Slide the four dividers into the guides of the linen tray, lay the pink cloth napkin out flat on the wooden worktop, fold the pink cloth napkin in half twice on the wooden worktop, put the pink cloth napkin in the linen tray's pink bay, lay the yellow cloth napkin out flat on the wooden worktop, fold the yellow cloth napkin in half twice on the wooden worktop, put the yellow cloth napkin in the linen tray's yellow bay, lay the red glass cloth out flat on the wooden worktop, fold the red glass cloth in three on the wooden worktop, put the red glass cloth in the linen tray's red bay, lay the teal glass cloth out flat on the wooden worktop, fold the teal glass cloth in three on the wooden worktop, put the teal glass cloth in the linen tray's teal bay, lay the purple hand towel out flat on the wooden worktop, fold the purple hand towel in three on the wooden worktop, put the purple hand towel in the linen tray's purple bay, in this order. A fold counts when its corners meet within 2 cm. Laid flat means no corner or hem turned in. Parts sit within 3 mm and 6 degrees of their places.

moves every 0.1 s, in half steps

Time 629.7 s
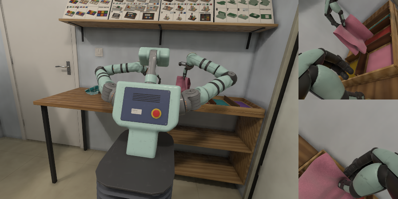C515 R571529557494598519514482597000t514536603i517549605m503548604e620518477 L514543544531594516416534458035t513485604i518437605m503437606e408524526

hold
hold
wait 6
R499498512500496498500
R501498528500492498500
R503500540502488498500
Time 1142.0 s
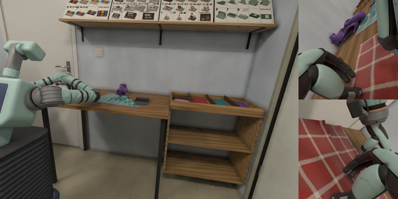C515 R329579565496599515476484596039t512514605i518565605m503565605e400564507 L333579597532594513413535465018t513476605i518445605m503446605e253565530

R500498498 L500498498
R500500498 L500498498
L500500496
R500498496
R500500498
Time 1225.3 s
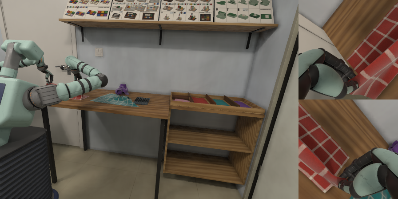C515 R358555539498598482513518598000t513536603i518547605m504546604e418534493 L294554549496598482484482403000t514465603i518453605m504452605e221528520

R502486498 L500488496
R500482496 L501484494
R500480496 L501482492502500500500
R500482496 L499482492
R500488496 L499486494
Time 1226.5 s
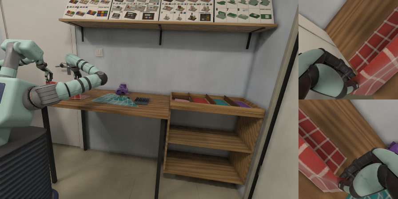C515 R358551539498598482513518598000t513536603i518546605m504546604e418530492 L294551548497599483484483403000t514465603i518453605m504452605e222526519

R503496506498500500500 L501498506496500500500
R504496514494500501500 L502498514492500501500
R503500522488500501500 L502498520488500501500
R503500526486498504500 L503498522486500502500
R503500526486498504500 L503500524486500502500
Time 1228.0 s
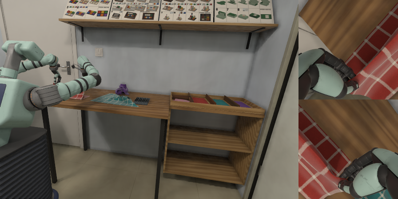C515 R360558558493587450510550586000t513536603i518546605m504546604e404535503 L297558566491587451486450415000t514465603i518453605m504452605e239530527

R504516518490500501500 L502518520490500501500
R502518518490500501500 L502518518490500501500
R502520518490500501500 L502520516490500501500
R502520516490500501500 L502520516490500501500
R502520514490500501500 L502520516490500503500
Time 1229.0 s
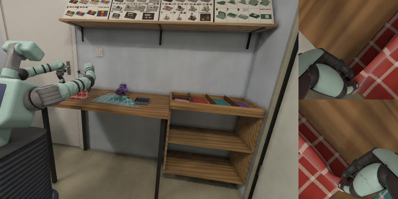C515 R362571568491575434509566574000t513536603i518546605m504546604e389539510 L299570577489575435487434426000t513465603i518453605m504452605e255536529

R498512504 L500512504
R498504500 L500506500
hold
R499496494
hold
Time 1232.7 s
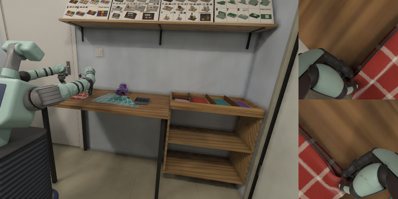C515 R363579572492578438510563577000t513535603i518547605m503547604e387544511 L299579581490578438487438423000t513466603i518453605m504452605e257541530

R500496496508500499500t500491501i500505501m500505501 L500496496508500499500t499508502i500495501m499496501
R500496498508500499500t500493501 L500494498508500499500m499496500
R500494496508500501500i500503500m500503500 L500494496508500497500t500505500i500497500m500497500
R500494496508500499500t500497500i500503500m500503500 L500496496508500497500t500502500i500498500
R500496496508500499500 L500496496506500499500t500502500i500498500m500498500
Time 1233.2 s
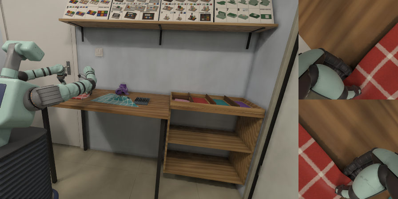C515 R363579572493582444510557582014t513526604i518552605m503553605e392545510 L300579581491583445486444419014t512474604i518448605m504447605e252542530

R500496498506500499500t500498500i500502500m500502500 L498496498506500499500t500502500i500498500m500498500
R500494498506500499500 L500496498508500499500i500498500
R498494498508500499500t500498500i500502500m500502500 L500496498508500499500t500502500i500498500m500498500
R500496498508500499500 L500496500508500499500
R502496498508500499500t500498500i500502500m500502500 L500496500508500497500t500502500i500498500m500498500
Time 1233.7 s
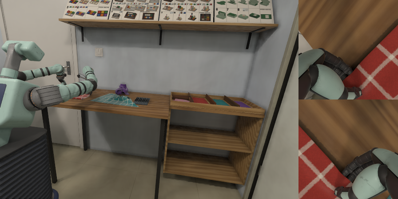C515 R363579573494586449511551585019t513524604i518555605m503555605e394546509 L300579582491586450486450415019t512476605i518445605m503445605e249542530

R502496500508500499500 L498496498508500497500
R500496498508500499500t500498500i500502500m500502500e498514500 L498494498508500499500t501502500i500498500m500498500
R498494498508500499500 L500496498508500499500m500499500
R500496498506500501500 L500498498506500499500
R500498498504500502500 L500498498504500500500
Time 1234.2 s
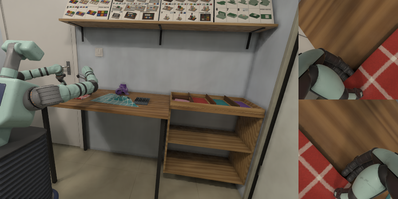C515 R363579574495589455511545589023t512522604i518557605m503558605e397548508 L300579583492590456485455412023t513478605i518443605m503443605e246543530

R500496498 L500496498
hold
hold
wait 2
L500496498
R500496498 L500496500
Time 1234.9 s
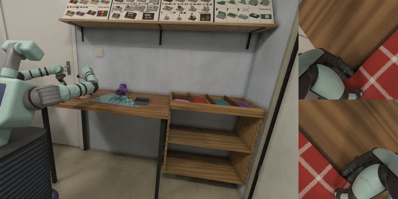C515 R363579574494590456511544589024t512521604i518558605m503558605e397548508 L300579583492590457485456411023t513478605i518443605m503443605e246543530

hold
hold
hold
R500496500504500498500 L500496500504498500500
R502494504510502497500 L499494506508498499500t500501500
R503494506514502498500 L499492506514498496500
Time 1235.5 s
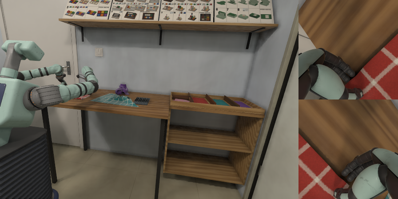C515 R363578575495591459512541590024t512521604i518558605m503558605e397548508 L300578584493591460486459410023t513479605i518443605m503443605e246543530

R503494508518502498500 L499490506518498496500
R503492506520502498500 L498490504520498498500
R500492504522502497500 L498490502524498497500
R500490500526500497500 L500490500526500495500
R500490498528500497500 L500490498526500495500
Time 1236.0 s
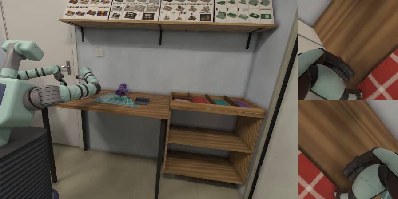C515 R364577578497598478514522597024t512521604i518558605m503558605e403551505 L300577587497598479486479403024t513479605i518443605m503443605e239544529

R500490496528500497500 L500492496528500497500
R500492496528500497500 L500494496528500497500
R502496496528500497500 L500496496528500495500
R499502494526500495500 L499500494526500495500
R499506494526500495500 L497504494526500497500
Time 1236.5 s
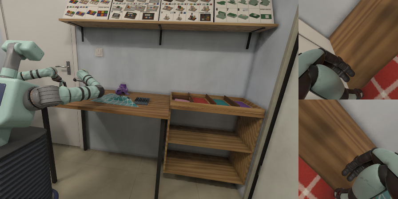C515 R364577578501600505514495599024t512521604i518558605m503558605e410555501 L300576587501600505486505401024t513479605i518443605m503443605e230547526

R499506492524500497500 L497508492524500497500
R499508492518500498500 L499510492520500498500
R499508492514500498500 L501508494514500498500
R499504494
L500498496
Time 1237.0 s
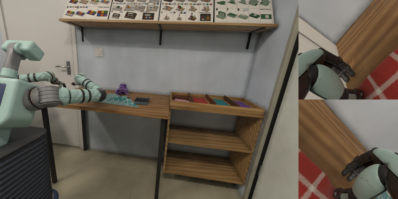C515 R364579577503598521514479597024t512521604i518558605m503558605e414560498 L300579587503598521486521403024t513479605i518443605m503443605e226551525

hold
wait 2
R500498498 L500498498
L500500498
R500500496
hold
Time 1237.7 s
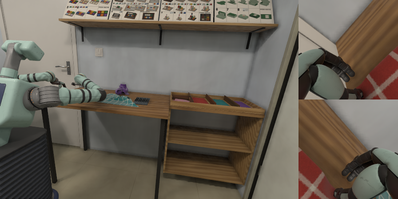C515 R364580577503598520514479597024t512521604i518558605m503558605e414560497 L300579586503598521486521403024t513479605i518443605m503443605e226551525

R500500498 L500500498
hold
R500500498t500499500 L500500498
L500500498
L500500498
Rt501498501
L500500498
hold
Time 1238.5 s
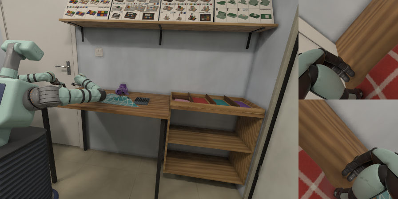C515 R364580577503598520514479597023t513522605i518558605m503558605e414560497 L300580586503598520486521403023t513479604i518443605m503443605e226551525

hold
R500494498t500497500 L500494500502500500500t500501500
R500488498 L500488500
R500482496502500500500 L500482498
R501478492t500499500 L499480492
R500480482t500501500 L496480480
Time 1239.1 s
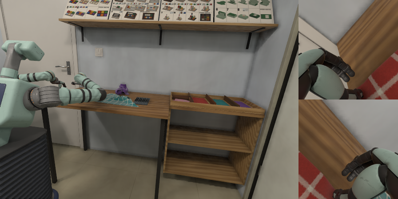C515 R364577577503598521514479597026t513519605i518558605m503558605e415559497 L299577586503598521486521403024t513479604i518443605m503443605e226550525

R497484472 L494482470
R493488461 L493488461
R494490452t500501500 L492492453
R494492446 L491492445
R492492447 L491492443
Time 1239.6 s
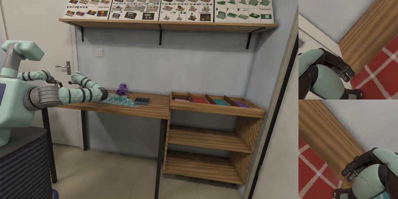C515 R363575566503598522514478597025t513520605i518558605m503558605e419557494 L298575575503598522486522403024t513480604i518443605m503443605e221548523

R491492445 L493492442
R493494442 L493492444
R492496447 L494494448
R492498453 L495496454
R494502466 L496502468
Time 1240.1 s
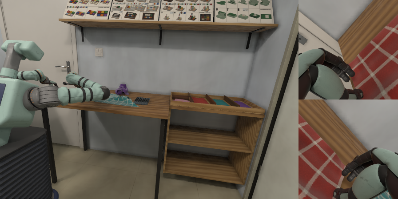C515 R361574552503598522514478597024t513521605i518558605m503558605e423554491 L296574561503598522486522404024t513480604i518443605m503443605e216545520

R495506478 L498506482
R497510488 L499510490
R499510492 L499510494
R499510494 L500510496
R500510496 L499510494
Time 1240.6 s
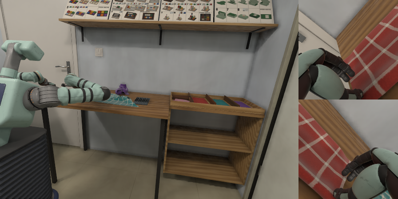C515 R360577549503598521514479597024t513521605i518558605m503558605e423555490 L295577559503598521486522403024t513480604i518443605m503443605e216546520

R500508498 L500508496
R500506498 L500506498
hold
hold
hold
R500498498t500499500 L500498498
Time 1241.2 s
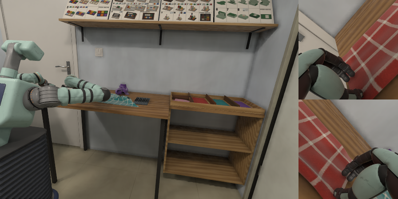C515 R360579549503598521514479597024t513521604i518558605m503558605e424557490 L295579558503598521486521403024t513480604i518443605m503443605e216547520

R500500498 L500500498
hold
R500500498 L502500498
Rt500498500
L500500498
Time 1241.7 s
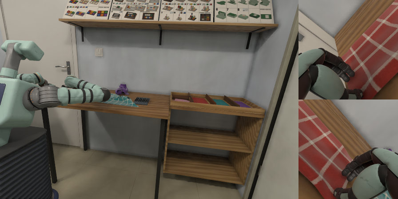C515 R360580549503598521514479597024t513521604i518558605m503558605e424557490 L295580558503598521486521403024t513479604i518443605m503443605e216548520

R500500498 L500502498
Rt500498501
hold
Rt500497501
hold
Lt500501501
Rt500496501
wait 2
Rt500495500
R500498498 L500498498
R500496498
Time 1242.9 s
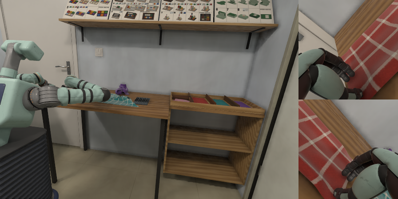C515 R360580549503598521514479597024t513521604i518558605m503558605e424557490 L295580558503598521486521403023t512478605i518443605m503443605e216548520

R500494498 L500494498t501502500
R498488498 L500488498
R498482498 L500484498
Rt500500501 L500486498t499500500
R500492498t500502500 Lt499499500
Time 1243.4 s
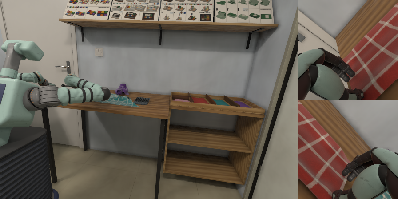C515 R360577549503598521514479597027t513518605i518558605m503558605e423555490 L295578558503598521486521403025t513480605i518443605m503443605e216546520

Rt500503500
hold
hold
hold
R502488498498498500500i500501500m500501500 L496490500500506500500t500501500i500499500m500498500
R504480500496496500500t500499500i500502500m500502500 L493482505498516500500t500502500i500497500m500497500
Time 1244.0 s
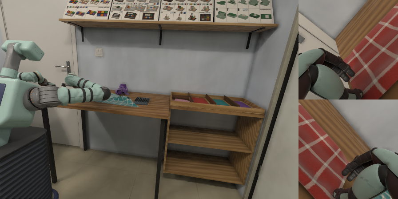C515 R360576549503598520513480597025t513520605i518558605m503558605e424555490 L295577559504598521482521404025t512480605i518442605m503442605e215546519

R506474499496494500500 L489474507496524500500t500503500i500497500m500497500
R508470501494492501500t500498500i500502500m500502500 L485470508496532500500
R510468501494490501500 L485468510498534500500t500503500i500497500m500497500
R508468499494492501500t500498500 L485472510498534500500i500498500m500498500
R508472497494492501500i500501500m500501500 L485478508500534498500t500503500i500497500m500497500
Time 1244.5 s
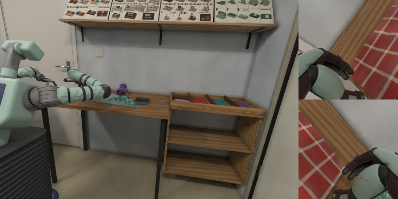C515 R362569549501599515507485599030t513518605i518560605m503561605e425551488 L292570561508598516457518412032t512483605i518438605m503438605e207545514

R507474495496492500500 L487486506502534496500
R507478491496492500500 L487492506503534494500t500503500i500498500m500498500
R505480491496494500500 L487494506503534492500
R505480491498494500500 L489496505503534492500i500498500m500498500
R507482491498492500500 L489498507503534494500t501502500i500498500
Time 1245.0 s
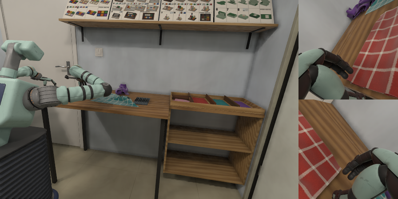C515 R364564548500599512500488599031t513517605i518561605m503561605e427548486 L288568563519597514432523430038t512486605i518435605m503435605e200547508

R507482489498492500500 L489498505503534494500i500498500m500498500
R507480491498494500500 L489498505505534493500t500502500i500498500m500498500
R505482491496494498500 L489498507505532493500t500502500i500498500
R505482489496492498500 L489498507503532494500t500502500i500498500m500498500
R505482489498492500500 L489498507503534494500
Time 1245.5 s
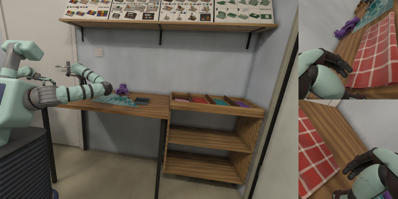C515 R366559545500600508492491599031t513517605i518561605m503561605e429545484 L285568566530595509414531459044t513489605i518432605m503432605e199553506

R507482491498492500500t500499500i500501500m500501500 L491498507503534494500t500502500i500498500m500498500
R507482491496494500500 L491496507503534494500
R507480489496494500500 L489496507503534494500t500502500i500498500m500498500
R507480489498492500500 L489496507505534493500
R507482489498492500500 L491496505505534493500t500502500i500498500m500498500
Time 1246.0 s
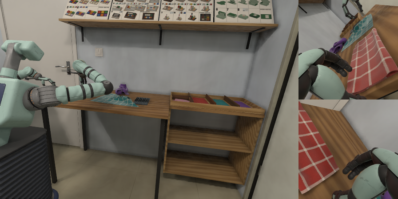C515 R367555543499600506485494599033t512517605i518562605m503562605e430543482 L282568568538592502408538490049t513491605i518430605m503430605e204559511

R507484489496494498500 L491496505503534494500
R505484489496494498500 L491496505503532494500t500502500
R505484491498494500500 L493496505502526496500i500499500m500499500
R505486493 L494496503502518498500
R502492496500498500500 L498496500502508498500
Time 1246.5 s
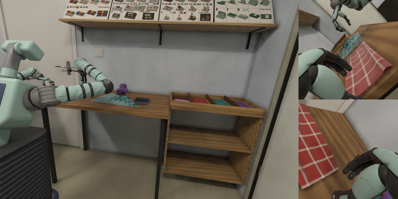C515 R369552541499600504480496598033t512517605i518562605m503562605e431541481 L281568569542590494411543513052t512493605i518428605m503428605e211561516

hold
hold
hold
R498500502500502500500t500499500i500501500m500501500 L504496498498494504500
R497504506t500498500i500502500m500502500 L508496497499486506500t500501500i500499500m500499500
R495506511500504500500t500497500i500503500m500503500 L510496497497476508500
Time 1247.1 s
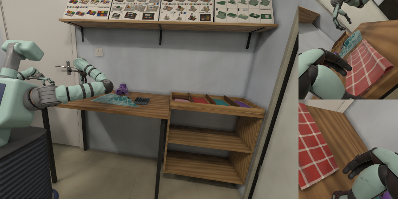C515 R368553542499600503481496598034t512516605i518563605m503563605e430542481 L281568569541591495409541508053t512493605i518428605m503428605e210561515

R496510515500508500500m500502500 L510496497495468511500t500502500i500499500m500498500
R494510517500508500500t500496500i500503500m500503500 L510496499497466512500i500499500m500499500
R494510517500508500500t500498500m500502500 L512494497497466512500i500499500m500499500
R494512517502508500500t500496500i500504500m500504500 L514492496495466513500i500499500
R494512517502506500500t500498500i500502500m500502500 L514492498495468511500t500501500i500498500m500499500
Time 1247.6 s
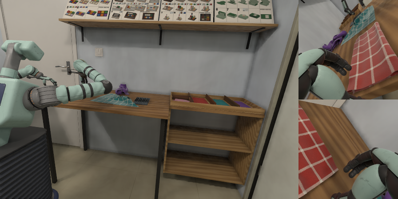C515 R367556547499600503488497599043t512512605i518567605m503567605e428543485 L284567570530595503407529477056t512495605i518427605m503426605e205556512

R494512519500506500500t500496500i500504500m500504500 L514496498497468510500i500499500m500499500
R494512519500508500500i500502500m500502500 L512496499497466512500t500502500i500499500m500498500
R492512517500508500500t501495500i500504500m500504500 L512496497497466512500i500499500
R494510517502508500500t501498500i500502500m500502500 L512494497495468513500
R494510517502508500500t500496500i499504500m500504500 L512494499495468513500i500499500
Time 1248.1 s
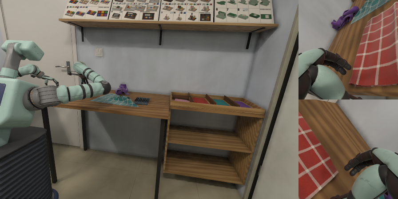C515 R365560552500600503494497600052t513507605i518571605m503571605e424545489 L287567570518598506415519451059t512497605i518425605m503425605e205549512

R492510517500506500500 L514496500497466512500t500502500i500498500m500499500
R492512517500506500500t500495500i500504500m501504500 L514498502497466510500
R494512517500508500500t500497500 L516500502495466511500t500504500i500497500m500496500
R494514517500508500500t500495500i500504500m500505500 L517502504497466506500i500497500
R494516519500508500500m500503500 L517506508497464504500t500503500i500496500m500496500
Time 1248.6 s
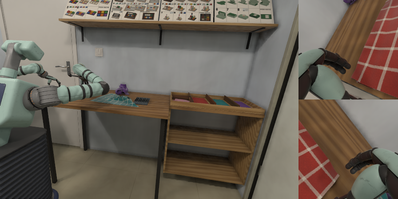C515 R363565558500600502502498600063t512502605i518577605m504577605e421547493 L291568571505600506437508423066t512500605i518422605m503421605e210543516

R494516519498508500500t500495500i500505500m500505500 L519510510496464502500t500503500i500497500m500497500
R496518519498508500500 L520510512496466502500t500503500i500496500m500496500
R496520519500508500500t500496500i500505500m500505500e482524514 L520510512496466502500t500504500i500497500m500496500
R494520519500506500500t500497500 L521512510496464502500i500497500
R496520517498508500500t500496499i500504500m500505500 L519512508496464502500t500503499i500497500m500496500
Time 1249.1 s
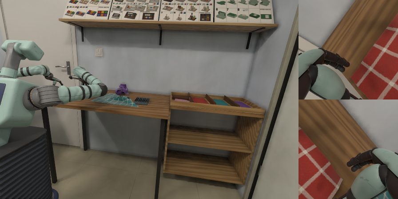C515 R362571564500600501509500600077t512495605i518584605m504584605e416551497 L296572575501600502466503406077t512506605i518416605m503416605e220541522

R496520515498508500500 L515514508496466502500t500503499i500497499
R495516511i500502500 L511514507498476500500
R499514506500502500500t500498500 L506512503498488500500i500499500
R500514502 L504512500
R500514500 L502514500500498500500
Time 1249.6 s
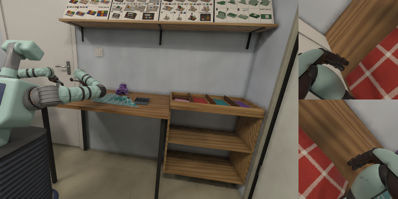C515 R362576567500600499513501599081t512491604i518586605m504587605e414553498 L299577577500600499484499401080t512508604i518412605m503413605e226541524

R500514500 L500514498
R498512498 L500512498
R498508498 L500510498
R500506498 L502508498
hold
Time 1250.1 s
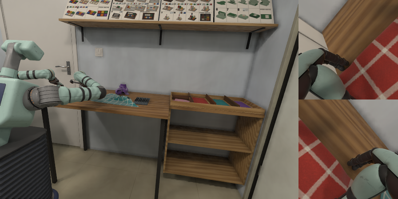C515 R361580568500600499513501599081t512491604i518586605m504587605e414556498 L299581577500600500485500401080t512509604i518413605m503413605e226543525

hold
R500498498
hold
hold
R496494497 L500496496
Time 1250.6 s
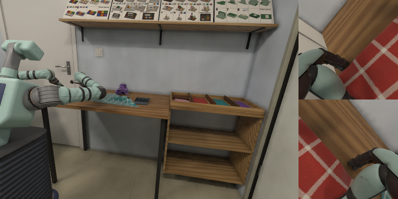C515 R362581568500600499513501599081t512491604i518586605m504587605e414556498 L299581577500600500485500401080t512509604i518413605m503413605e226543525

R492492497
R488492499498502500500 L502494498498500502500
R486494500 L504494498
R484494500
R482494500 L502496498
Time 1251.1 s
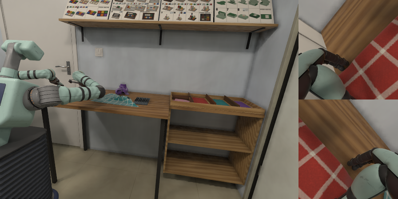C515 R358580568500600498514502599081t512491604i518586605m504587605e412555500 L300581577499600499485498401080t512509604i518413605m503413605e227543525

R482498500 L502496498
R484500500
R486502498 L502498498
R486502498 L502498498502500500500
R488500499502500500500 L502498498
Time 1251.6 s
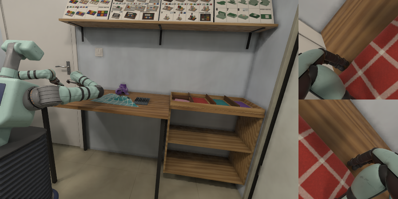C515 R354581569500600498514502599081t512491604i518586605m504587605e409555502 L300581577499600499485499401080t512509604i518413605m503413605e227543525

R490500499
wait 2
R500496498
hold
Ri500501500 Lt501498501i500502501m500501500
R500496496t501505501i500499500m500499500 L500498496
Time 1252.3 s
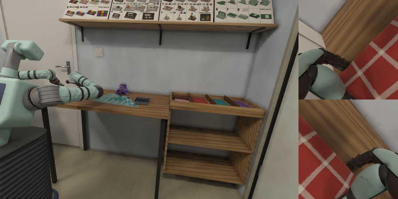C515 R353581569500600499514501599081t512491604i518586605m504587605e408556502 L300581577499600499485499401080t512508604i518413605m503413605e227543525

R499496494t501502501m500498500 L499498494t500497501m500503500
R499496494t500503501 L499498492t500496501m500501500
R499496494500500498500t500507502i500496501m500496500 Lt500492501i500502500m500502500
R499496492t500501500i500499500m500501500 L497498494t500497500i500502500m500503500
R499496492t500503500i500498500m500499500 L497498494t500498499i500501499m500505500
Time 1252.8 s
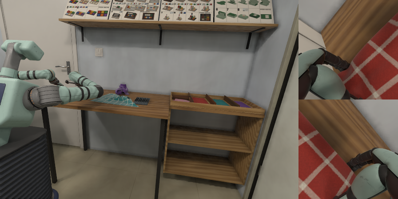C515 R352581568501600499514501599074t513497605i518582606m504585605e408555502 L300581576499600499485499401070t513502605i518420607m503417605e227543525

Rt500498499i500500499m500498500 L499498494i500498498
R500496496t500502499i500497500m500495500 L499498494t500497499i500497498m500504500
R499496494i500497500m500495500 L499496494t500498500i500496498
Rt500503500m500499500 L499496494t500497500i500499498m500503500
R501496494t500509501i500494501m500497500 L499496492t500494501i500495499m500501500
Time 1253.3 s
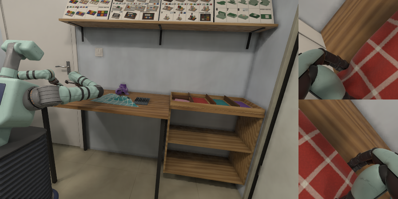C515 R352581567501600499514501599067t513500605i518579606m504580605e408555502 L300581575499600499485499401065t513499604i518420607m503422605e226543525

R499496492t500513501i500491501m500496500 L499498492t500489501i500499500m500503500
R499498492i500492500 L499498494t500485500i500504501m500505500
R499498494t500508500i500494500m500496500 L499498494
R499498494500502500500t500506499i500495499m500496500 Lt500490499i500505500m500504500
R499498494t500507498i500495499m500495499 L500498496t500492498i500506499m500505499
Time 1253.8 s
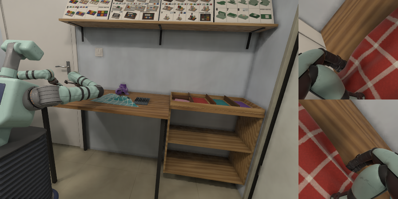C515 R352581565501600499515501599045t513513605i518568606m504574605e409555502 L300581573499600499485499401046t513485604i518424607m503428605e226543524

Rt500507499i500494499m500493500 Lt500494499m500505500
Rt500505499i500495499m500493500 Lt500498500m500504500
Rt500502500m500494500 Lm500504500
Rm500496500 Li500500499
Rm500497500 Lt500501500
hold
